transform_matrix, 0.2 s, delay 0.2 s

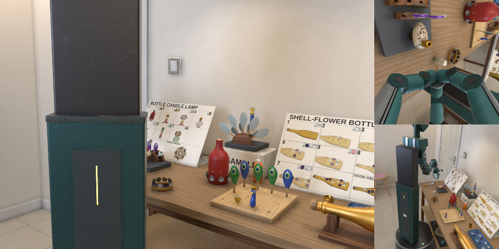R 467 -10 164, -53 -52 -67, -75 -7 65, 2, tips 0 -7 150, 6 4 151, -12 7 152. Base. Camera -966 -164 424, 99 -7 -16, -6 -100 2
matrix: 0.384 -0.755 -0.532 0.467 -0.852 -0.068 -0.519 -0.010 0.356 0.653 -0.669 0.164; gripper: 0.002; thumb: 0.000 -0.007 0.150; index: 0.006 0.004 0.151; middle: -0.012 0.007 0.152
base: 0.000 0.000 0.000

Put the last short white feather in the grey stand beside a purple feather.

matrix: 0.383 -0.756 -0.530 0.466 -0.852 -0.068 -0.520 -0.010 0.357 0.651 -0.670 0.164; gripper: 0.000; thumb: 0.000 0.001 0.145; index: -0.011 0.001 0.142; middle: 0.011 -0.002 0.138
base: 0.048 0.000 -0.001
